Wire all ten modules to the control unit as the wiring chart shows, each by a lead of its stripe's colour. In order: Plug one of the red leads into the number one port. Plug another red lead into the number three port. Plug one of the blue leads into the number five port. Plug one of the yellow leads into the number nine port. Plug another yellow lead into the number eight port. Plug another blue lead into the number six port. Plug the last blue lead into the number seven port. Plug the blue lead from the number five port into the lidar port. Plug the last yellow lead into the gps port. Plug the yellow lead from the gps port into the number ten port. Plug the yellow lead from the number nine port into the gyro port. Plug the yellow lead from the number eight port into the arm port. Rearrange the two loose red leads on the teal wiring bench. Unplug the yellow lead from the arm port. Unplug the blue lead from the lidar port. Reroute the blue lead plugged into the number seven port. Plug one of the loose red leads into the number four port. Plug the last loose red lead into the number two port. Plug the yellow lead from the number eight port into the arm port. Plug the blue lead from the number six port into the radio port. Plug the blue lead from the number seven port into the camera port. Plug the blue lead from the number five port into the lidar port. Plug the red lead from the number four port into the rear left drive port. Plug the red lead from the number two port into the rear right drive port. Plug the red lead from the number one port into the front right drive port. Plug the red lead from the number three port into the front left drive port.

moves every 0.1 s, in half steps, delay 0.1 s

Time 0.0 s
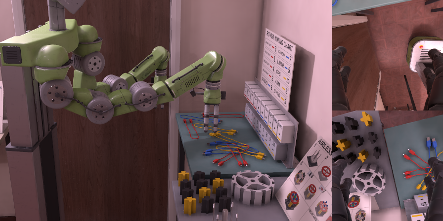C522 R546672644501600496507504600126t518426647i518574647m482574647r482426647e477638623 L490701767497600500499500400126t518574647i518426647m482426647r482574647e438660722

R496498498 L498498498
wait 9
R496494496 L498494498
R496484496e502486500 L496484498e502486502
R496468498e502472500 L496468498e502472500
R496454498e502458500 L498454498e502460502
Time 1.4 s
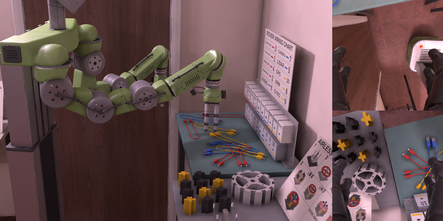C522 R547670644501600496507504600126t518426647i518574647m482574647r482426647e477637623 L490699767497600500499500400126t518574647i518426647m482426647r482574647e438659722

R494446498e502450500 L498446498e504454502
R494448498e502450500 L498446498e504452502
R496452498e502454500 L498450498e502454502
R496456498e502458500 L498454498e502456502
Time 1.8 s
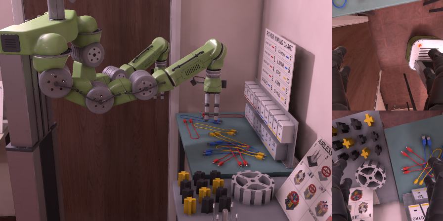C522 R546658644501600496507504600126t518426647i518574647m482574647r482426647e477624623 L490687767498600500499500400126t518574647i518426647m482426647r482574647e438647722

R496456496e502458500 L498456498e502458500
R496456496e500456500 L496456498e502458500
R496454498e502456500 L496454498e502456500
R494452498e502456500 L496452498e502456502
